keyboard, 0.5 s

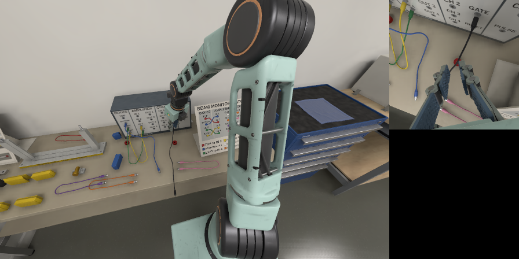R -116 530 539, -23 94 24, 69 -1 72, 22. Base. Head -14 46. Camera 706, 0 72 70, 100 0 0

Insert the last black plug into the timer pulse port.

> d4 f16 s50 k1 q33 l2
